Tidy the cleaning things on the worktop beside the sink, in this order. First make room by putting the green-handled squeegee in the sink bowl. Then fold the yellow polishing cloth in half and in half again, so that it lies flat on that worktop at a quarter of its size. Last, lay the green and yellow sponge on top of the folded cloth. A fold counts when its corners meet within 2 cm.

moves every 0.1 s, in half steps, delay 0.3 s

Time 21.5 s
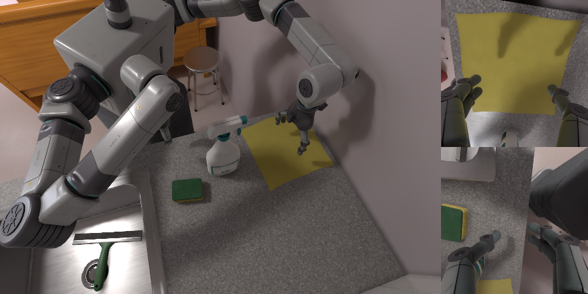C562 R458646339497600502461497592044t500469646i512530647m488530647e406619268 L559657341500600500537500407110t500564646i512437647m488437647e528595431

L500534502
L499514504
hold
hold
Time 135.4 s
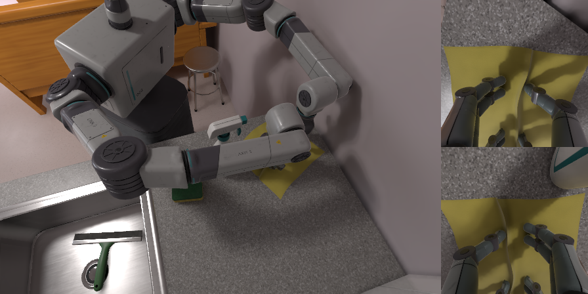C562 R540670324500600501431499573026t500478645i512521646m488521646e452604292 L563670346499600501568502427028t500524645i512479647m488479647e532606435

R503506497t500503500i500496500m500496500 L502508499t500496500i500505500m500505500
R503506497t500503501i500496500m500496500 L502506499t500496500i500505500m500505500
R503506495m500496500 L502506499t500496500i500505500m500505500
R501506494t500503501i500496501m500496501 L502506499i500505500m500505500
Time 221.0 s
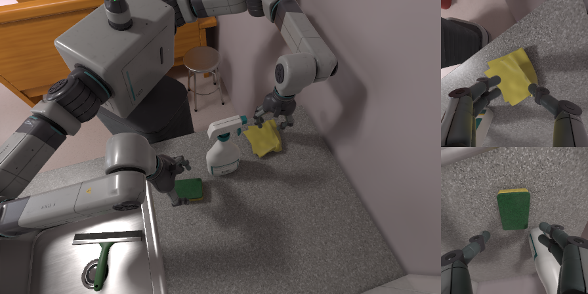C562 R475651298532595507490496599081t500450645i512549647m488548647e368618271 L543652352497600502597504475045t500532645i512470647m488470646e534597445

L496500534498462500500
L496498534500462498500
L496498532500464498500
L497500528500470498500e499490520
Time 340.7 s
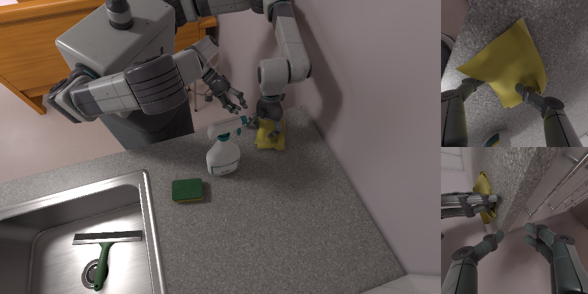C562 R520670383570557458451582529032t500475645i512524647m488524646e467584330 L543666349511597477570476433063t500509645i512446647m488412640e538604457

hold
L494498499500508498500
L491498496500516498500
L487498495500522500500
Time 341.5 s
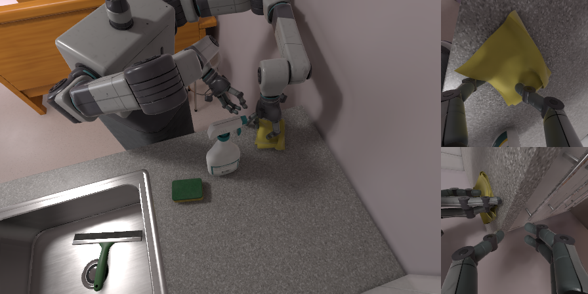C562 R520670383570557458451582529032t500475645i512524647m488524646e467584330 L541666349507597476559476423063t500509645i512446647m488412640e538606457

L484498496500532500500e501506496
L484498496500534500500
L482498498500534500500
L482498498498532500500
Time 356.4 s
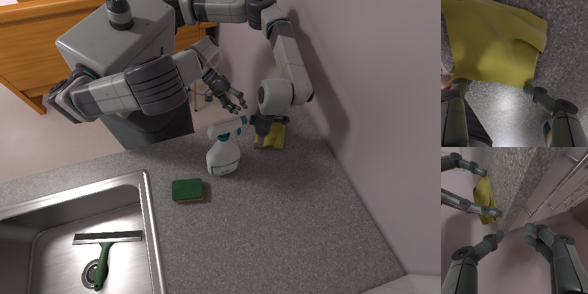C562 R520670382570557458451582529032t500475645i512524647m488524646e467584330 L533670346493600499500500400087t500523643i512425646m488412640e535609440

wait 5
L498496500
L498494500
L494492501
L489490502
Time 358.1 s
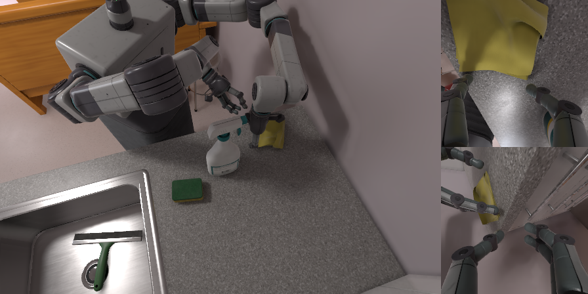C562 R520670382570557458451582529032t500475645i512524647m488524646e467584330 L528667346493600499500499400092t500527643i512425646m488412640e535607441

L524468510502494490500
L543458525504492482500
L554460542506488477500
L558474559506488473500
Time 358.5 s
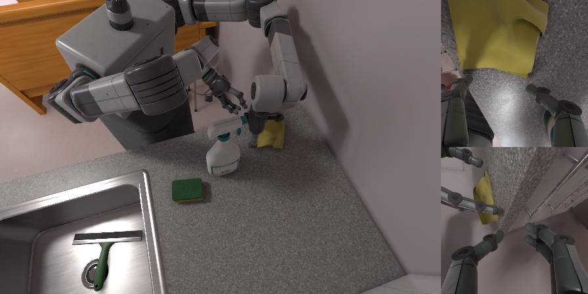C562 R520671382570558458451582529032t500475645i512524647m488524646e467584330 L529666347495600499501499400092t500527643i512425646m488412640e535605441

L555492573506488475500
L552504576506488477500
L548508575506488477500
L534506557505490481500
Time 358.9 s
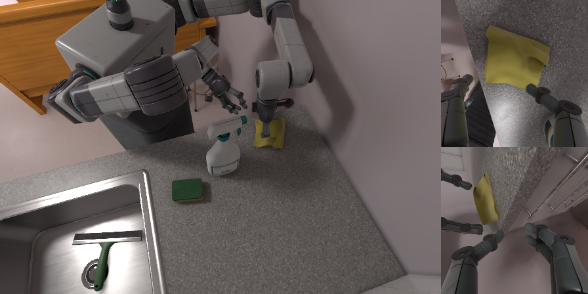C562 R520670382570557458451582529032t500475645i512524647m488524646e467584330 L540660356511599503509502400092t500527643i512425646m488412640e535599450

L523502540503494486500
L510498519
hold
L498498500
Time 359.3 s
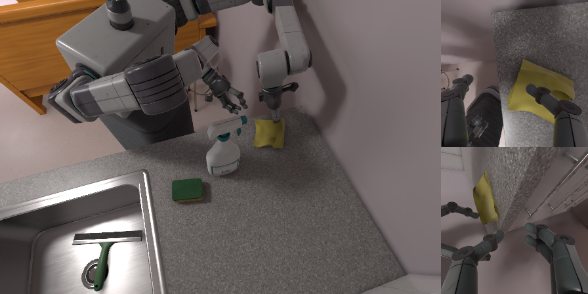C562 R520671383570557458451582529032t500475645i512524647m488524646e467584330 L549662369524597507517503401092t500527643i512425646m488412640e536597459

L498498500500498498500
hold
hold
L490504498e498496491
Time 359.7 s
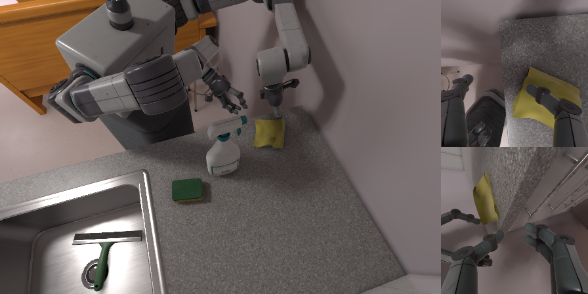C562 R520670382570557458451582529032t500475645i512524647m488524646e467584330 L551662372526596507518503402092t500527643i512425646m488412640e536597461

L484514496e498498489
L486516497502502500500e502508492
L492516498e503512495
L498510500500500500500
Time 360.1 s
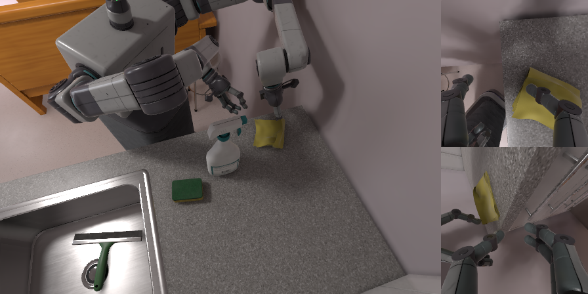C562 R520670383570557458451582529032t500475645i512524647m488524646e467584330 L551662372527596508518503402092t500527643i512425646m488412640e536596461

L500506498
L502502500
L504498499
L504496499
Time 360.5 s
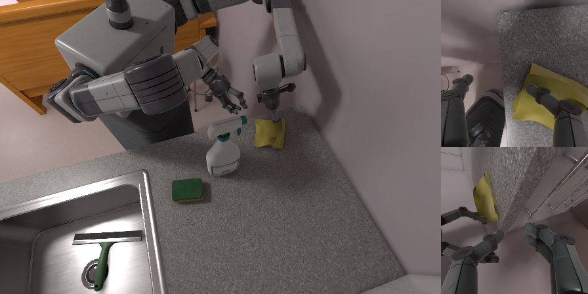C562 R520670382570557458451582529032t500475645i512524647m488524646e467584330 L549666371527596508518503402092t500527643i512425646m488412640e536597460

L504498499
hold
hold
hold
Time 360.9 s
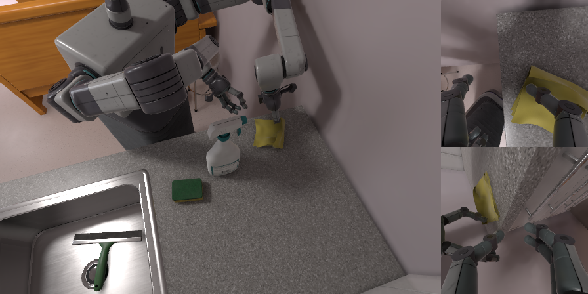C562 R520671383570557458451582529032t500475645i512524647m488524646e467584330 L551666371527596508518503402092t500527643i512425646m488412640e536598460

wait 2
L500496498
L502496499
L504498499
L504498499
L504498499
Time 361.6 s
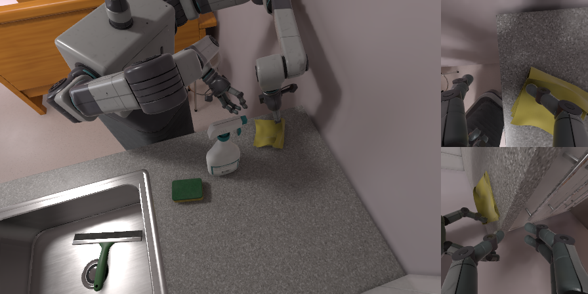C562 R520670383570557458451582529032t500475645i512524647m488524646e467584330 L552666371527596508518503402092t500527643i512425646m488412640e536598460

L504496499
L502496499
hold
hold
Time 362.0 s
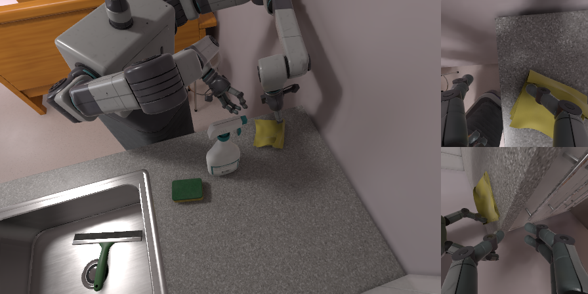C562 R520670383570557458451582529032t500475645i512524647m488524646e467584330 L553667371527596508518503402092t500527643i512425646m488412640e536598460

hold
L500498500
L502498499
L504498499
L504498499
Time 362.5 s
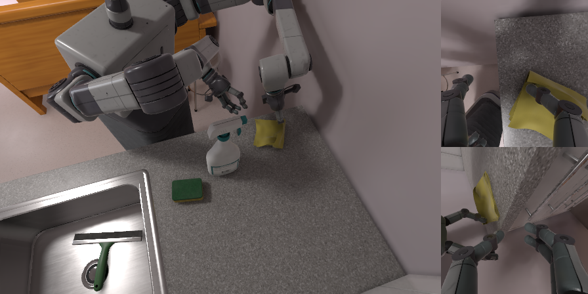C562 R520670383570557458451582529032t500475645i512524647m488524646e467584330 L554667371527596508518503402092t500527643i512425646m488412640e536598459

hold
L502498500
hold
hold
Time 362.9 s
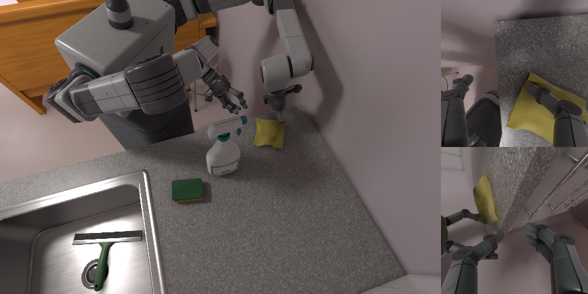C562 R520671383570557458451582529032t500475645i512524647m488524646e467584330 L555667371527596508518503402092t500527643i512425646m488412640e536598459

hold
L497492497499500498500
L497488497
L494484499
L494484501
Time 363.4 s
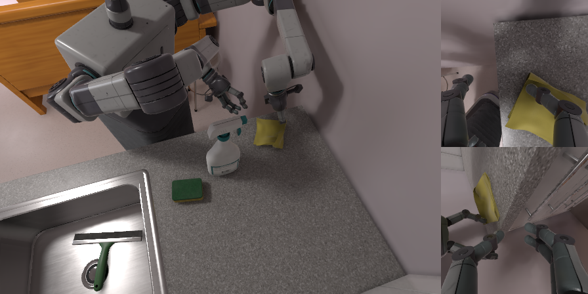C562 R520670383570557458451582529032t500475645i512524647m488524646e467584330 L555667371527596508518503402092t500527643i512425646m488412640e536598460

L494478501
L492474500
L492466500
L492464500
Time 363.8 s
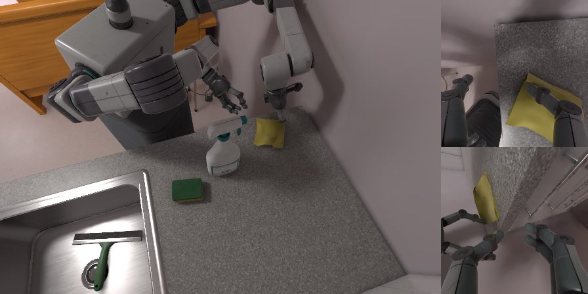C562 R520670383570557458451582529032t500475645i512524647m488524646e467584330 L555664371527596507518502402092t500527643i512425646m488412640e536597460

L494474499
L496488499
L498496500
hold
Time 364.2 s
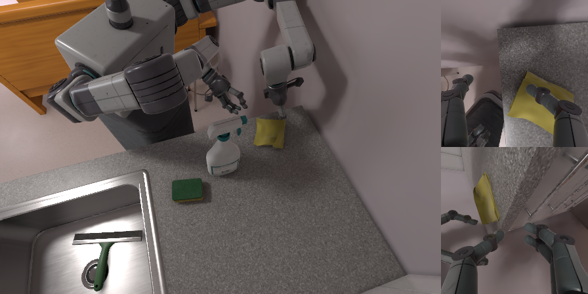C562 R520670383570557458451582529032t500475645i512524647m488524646e467584330 L554658371527596507518502402092t500527643i512425646m488412640e535595460

R496494499t500497500i500503500m500503500 L497494503t500526503i500505501m500517507
R490476491504500507500t500492500i500508500m500509500 L492482515t500523503i500510501m500522507
R481456483507498514500t500486500i500514500m500514500 L486466532t500520501i500514500m500523505
R468434470509496525500t500483500i500517500m500517500 L479448555t500509500i500512500m500516502
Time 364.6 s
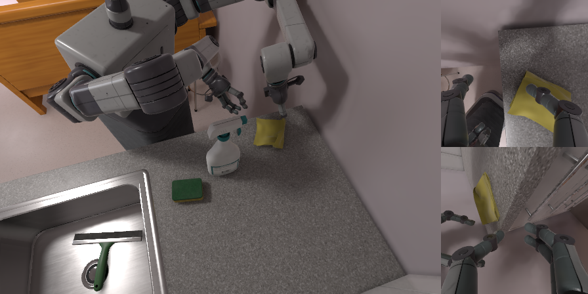C562 R520671383570557458451582529032t500475645i512524647m488524646e467584330 L554658371527596507518502402092t500527643i512425646m488412640e535595460

R460426462507490530500t500482500i500518500m500518500 L473440572t500503500i500511500m500512500
R457436455501482529500 L469442587t500499500i500512500m500512500
R456458452494476525500 L467454595t500509500i500510500m500511500
R457474455491472522500 L464462598t500503500i500502500m500502500e481498590
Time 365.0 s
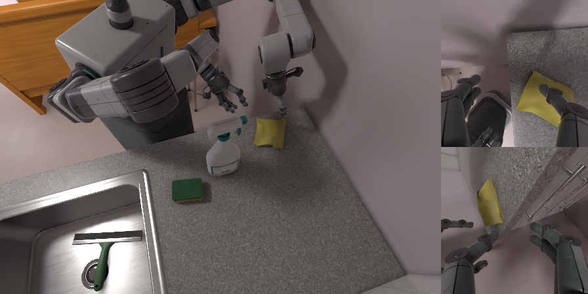C562 R515661378563568462440574532062t500459646i512539647m488539647e458579316 L551651379528596507518502402096t500552646i512440647m488438647e534592471

R461480456489470520500 L464466598t500504500i500501500m500501500e476502591
R459484455487468520500 L464470598t500496499i500502500m500503500e473508588
R459480455485468519500 L465470595t500495500
R457482455485468519500e438506448 L470476575t500498500i500501500m500501500
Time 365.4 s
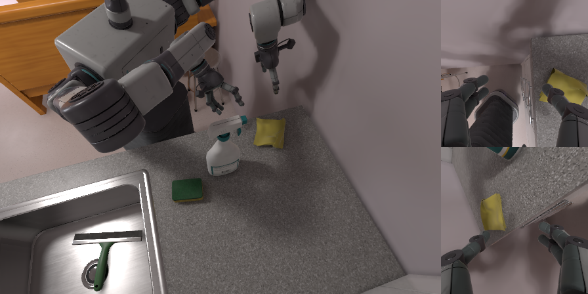C562 R508654370557576469425564519081t500450645i512548647m488548647e449578304 L546642396528596507518502402091t500557646i512449647m488448647e532591486

R459484455488470518500e436508450 L480482551t500493500i500505500m500504500
R460486451488468518500 L488490526t500499500i500501500m500501500
R460488453488468518500 L494494507t500498500i500502500m500503500
R460490451486466515500 Li500498500m500499500
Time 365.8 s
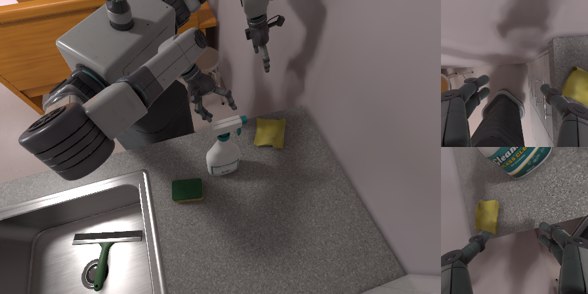C562 R499650360552582475415552492081t500450645i512548647m488549647e432579290 L539637416528596507518502402085t500553646i512450647m488450647e525594506

R458490453487464513500
R457490455487464511500
R459492457489466510500
R459492455489464510500 L498498501
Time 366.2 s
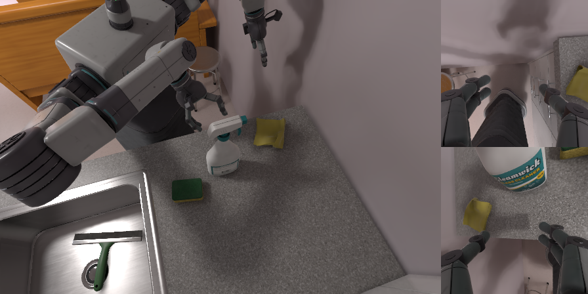C562 R491649351548585479415541467081t500450645i512548647m488549647e418585280 L538636418527596507518502402081t500550646i512452647m488452647e524594506

R459494455487464511500e418538472
R460494453487464511500
R459494455487464509500
R461494456489466510500
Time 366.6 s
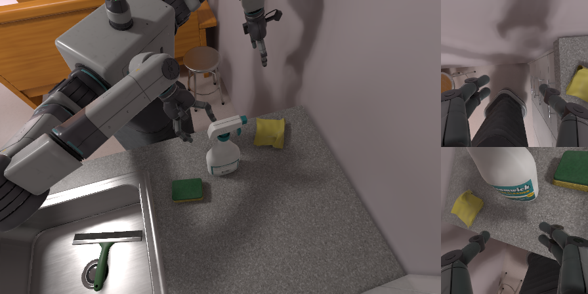C562 R482647342547587485423531444081t500450645i512548647m488549647e401593273 L538636418527596507518502402082t500550646i512451647m488451647e524594506

R464496452487464509500
R472496452487464509500
R481498452488464507500
R488500448488464507500
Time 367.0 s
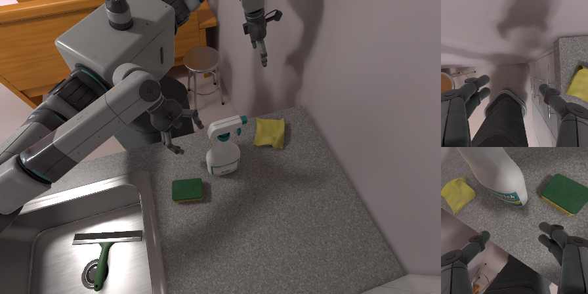C562 R474647332544589489439521424081t500450645i512548647m488549647e384604270 L538636418527596507518502402082t500550646i512451647m488451647e524594506

R495502445488462505500
R501504445488462505500
R508506442488462505500
R510508441489462504500
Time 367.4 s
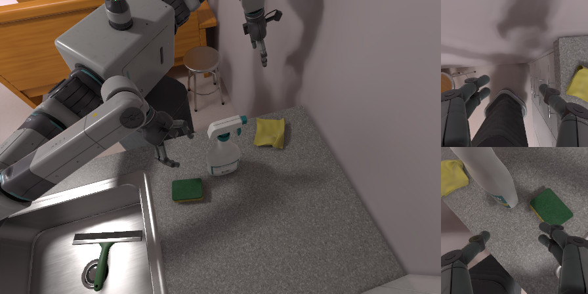C562 R471647323542591492457512411081t500450645i512548647m488549647e374611270 L538636418527596507518502402082t500550646i512451647m488451647e524594506

R511506443489464504500
R511506445489464504500
R511506447491466504500
R508504459493472503500
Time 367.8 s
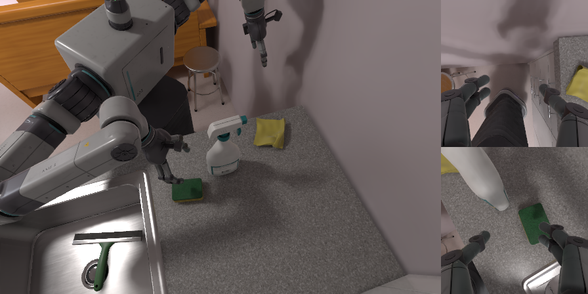C562 R472649311540592496482504402081t500450645i512548647m488549647e368616272 L538636418527596507518502402082t500550646i512451647m488451647e524594506

R505502470494480501500
R501500486496490501500
hold
hold
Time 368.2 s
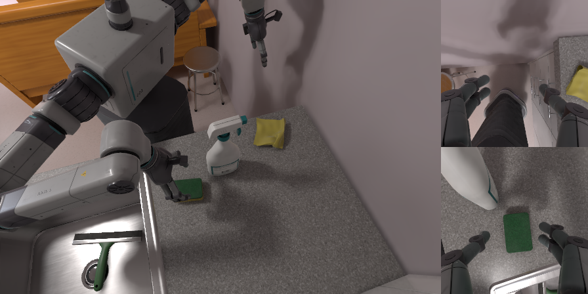C562 R475651300538593500508497400081t500450645i512548647m488549647e365619272 L538636418527596507518503402082t500550646i512451647m488451647e524594506

hold
hold
R499496504 L499498504
R501496504
L499496504
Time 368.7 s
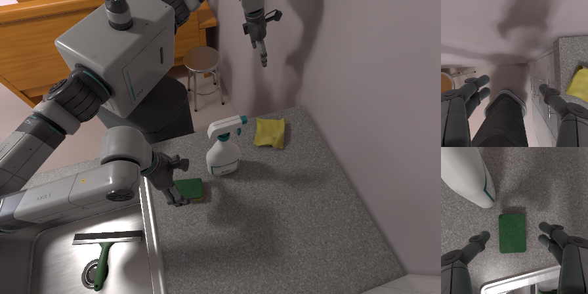C562 R475651298537593500510496401081t500450645i512548647m488549647e365619272 L538636418527596507518503402082t500550646i512451647m488451647e524594506

R499496504
hold
hold
R499520504
R499544506500498500500
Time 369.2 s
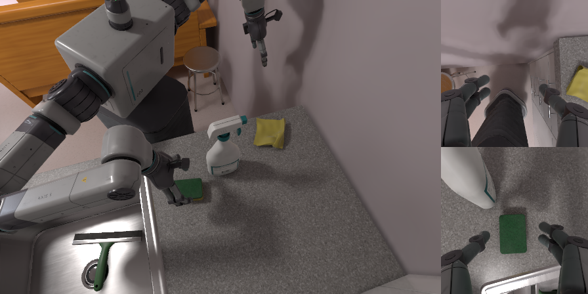C562 R475651299537593500510496401081t500450645i512548647m488549647e366618272 L538636418527596507518503402082t500550646i512451647m488451647e524594507

R497560505
R497560503
R497554503
R500542502
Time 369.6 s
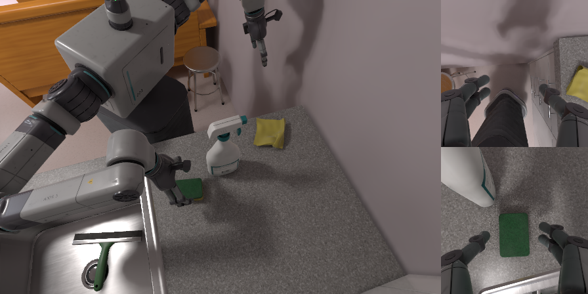C562 R475658299537593500511496401081t500450645i512548647m488549647e365620273 L538636418527596507518503402082t500550646i512451647m488451647e524594507

R500522502
hold
hold
hold
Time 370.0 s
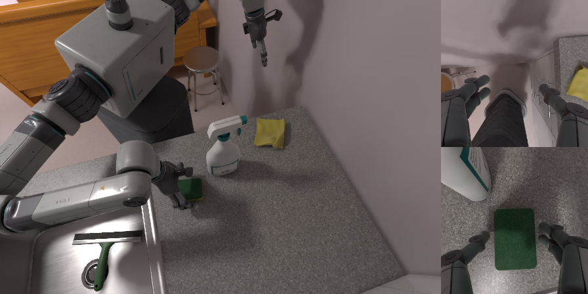C562 R475668300537593500511496401081t500450645i512548647m488549647e364622273 L538636418527596507518503402082t500550646i512451647m488451647e524594507

R498498501t500507500i500495500m500494500
R498498501499502498500t500513500i500490500m500489500
Ri500489500m500488500
R498496501t500508500i500488500m500488500
Ri500494500m500495500
Rt500504500i500495500m500495500
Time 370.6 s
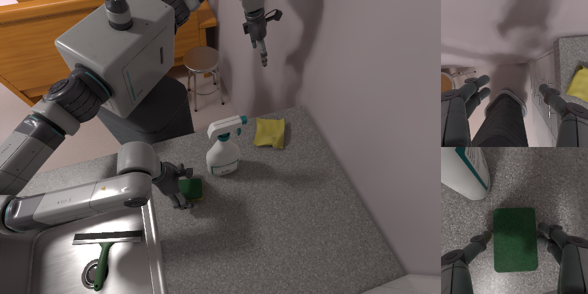C562 R475668300538593500510496401072t500455646i512545647m488544647e363622273 L538636418527596507518503402082t500550646i512451647m488451647e524594507

Rt500505500i500495500m500495500
hold
Rt500505500
Rt500505500
Rt500504499i500496499
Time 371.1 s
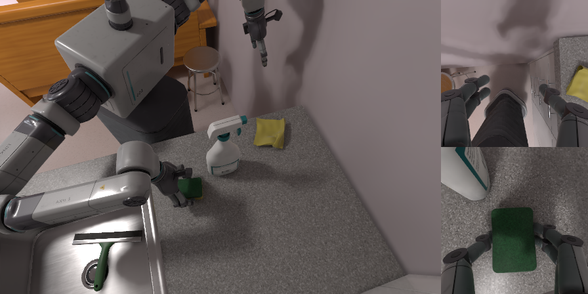C562 R475668299538592500510495401054t500463646i512534647m488534647e363622273 L538636418527596507518503402082t500550646i512451647m488451647e524594507

Rt500507499i500493499m500494499
Rt500511497i500490498m500491498
Rt500511498m500491498
R498494501t500511498i500491498m500491498
R498476501m500492499
R499452504501500502500t500507499i500494499m500494499
R496428518501506502500t500504500i500495500m500496500
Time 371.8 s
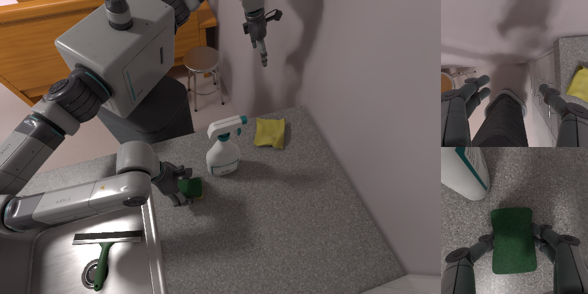C562 R475668299538592500510495401045t500468645i512530646m488530646e363622273 L538636418527596507518503402082t500550646i512451647m488451647e524594507

R488414534501516502500t500503500i500497500m500497500
R479430555500528500500t500502500m500498500
R474454568500536500500i500498500e529466492 Le501500496
R472472576500538500500t500502500
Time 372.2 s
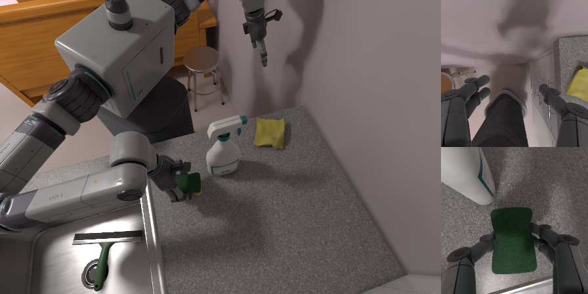C562 R475658301537593499507496400044t500468645i512529647m488529646e364620273 L538636418527596508518503402082t500550646i512451647m488451647e524594507

R472474574500538500500m500498500
R474480574500538502500
R479480573500540502500t500503499i500498499
R487480571500540500500e584430501 L500498502
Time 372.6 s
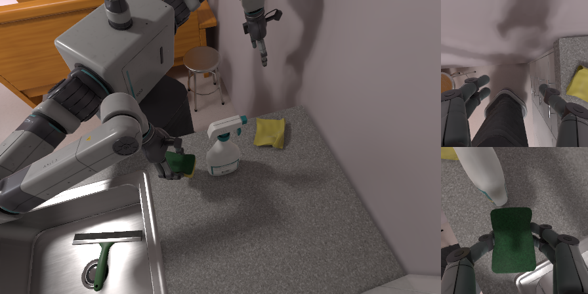C562 R469648316536593489479496402047t500466646i512530647m488530647e372612271 L538636418528596508518503402082t500550646i512451647m488451647e524594507

R496484569500540500500e592422510
R509488566500540500500t500505499i500496499m500496499e603420518
R520490564502540500500t500509499i500493499m500493499e612424531
R533492561502538500500t500511498i500492498m500492498e612432539
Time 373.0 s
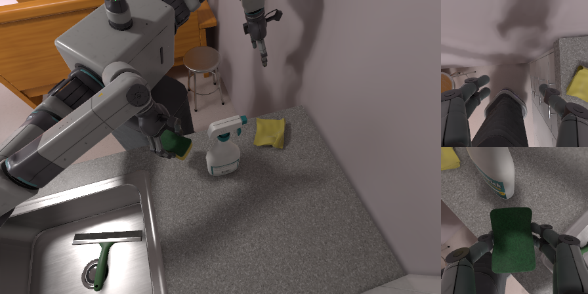C562 R466645329532593480456496410049t500465646i512531647m488531647e383603270 L538636418527596508518503402082t500550646i512451647m488451647e524594507

R541494559500538500500i500492499e612438547
R548496559500540500500t500506499i500495499m500495499e612444557
R548498557500540500500t500504500i500496500m500497500e603456561
R548498557500538498500t500503500i500497500m500498500e592464563
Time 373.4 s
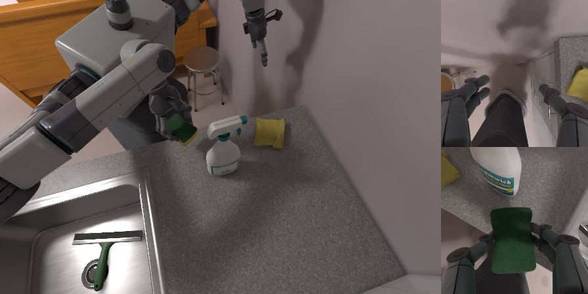C562 R472644343524593471430495428043t500468645i512529646m488529646e411583279 L538636418527596508518503402082t500550646i512451647m488451647e524594507

R545498554500536498500t500503500i500498500e580474562
R537498542500530498500t500503499m500498499
R526498529500520500500t500503499
R513498515500510498500t500503499i500498499
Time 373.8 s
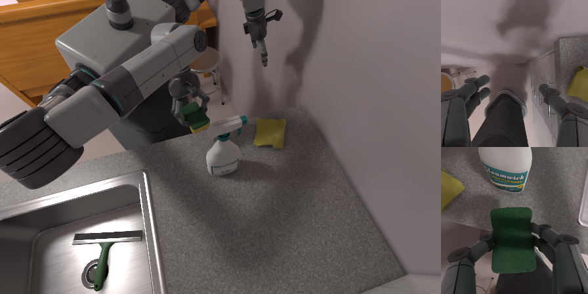C562 R482644354515593465413495450046t500467646i512530647m488530647e431575292 L538636418527596507518503402082t500550646i512451647m488451647e524594507

hold
Rt500505499i500496499
R496496499502500500500t500507499i500494499m500494499
Rt500509498i500492499m500493499
